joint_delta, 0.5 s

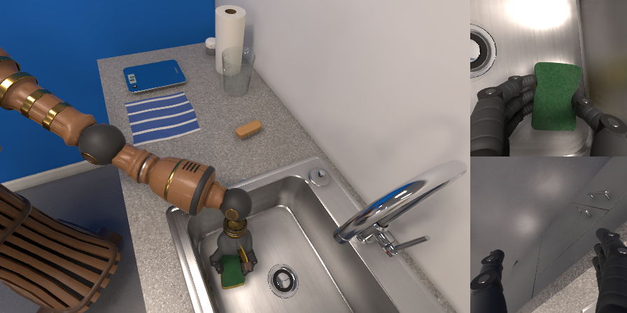R joints 54 0 62 0 -115 -90, 700 -236 947, 0 0 -100, 0 100 0, 126, tips 0 -75 145, 23 74 147, 0 74 147, -23 74 147. L joints 53 1 32 -159 76 -149, 750 168 783, 16 -34 -93, -82 -56 6, 47, tips 0 39 145, 23 -25 147, 0 -26 147, -23 -26 147. Torso joints 739. Camera 766 7 1507, -16 58 -80, 93 35 6

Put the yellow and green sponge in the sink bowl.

R500500498500501500500 L517500445503464486485t500494499i500503499m500503499r500503499
